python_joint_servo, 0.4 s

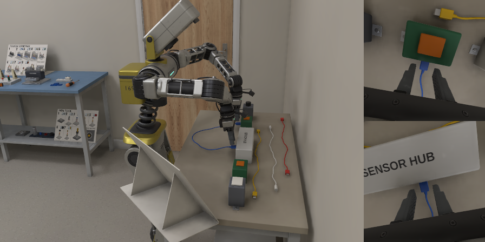R joints 94 14 -116 104 -104 65 -85, 400 -16 69, 17 0 -99, 0 -100 0, 34. L joints 97 60 -121 112 -100 63 -126, 403 277 72, 7 0 -100, 0 -100 0, 34. Torso joints 457. Base. Camera 529 -1581 806, -22 90 -37, 98 22 -4
right.servo_j([1.633, 0.239, -2.030, 1.810, -1.811, 1.130, -1.490])
right.gripper.move(0.034)
left.servo_j([1.697, 1.054, -2.113, 1.962, -1.744, 1.102, -2.204])
left.gripper.move(0.034)
torso.move(0.457)
base.move(0.000, 0.000, 0.000)

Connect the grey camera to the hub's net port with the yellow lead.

right.servo_j([1.737, 0.345, -1.988, 1.867, -1.685, 1.224, -1.362])
left.servo_j([1.778, 1.050, -2.054, 1.991, -1.697, 1.236, -1.870])
